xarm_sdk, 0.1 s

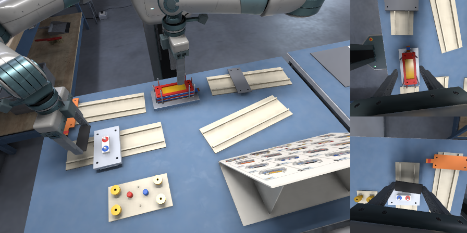R 607 -388 91, 1 0 -100, -100 10 0, 93. L 442 -31 131, 0 0 -100, 100 9 0, 76. Base. Camera 954 -120 603, -56 7 -82, 20 98 -5
right.set_servo_cartesian([607.1, -387.9, 91.2, -179.7, 0.2, -95.6])
right.set_gripper_position(620)
left.set_servo_cartesian([441.9, -31.4, 131.2, 179.7, 0.0, 95.2])
left.set_gripper_position(503)
base.move(0.0, 0.0, 0.0)

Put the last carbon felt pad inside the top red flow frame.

right.set_servo_cartesian([586.3, -342.5, 130.6, -179.8, 0.3, -107.1])
right.set_gripper_position(580)
left.set_servo_cartesian([439.2, 26.2, 140.0, 179.8, -0.1, 111.8])
base.move(-0.2, 0.1, 0.0)
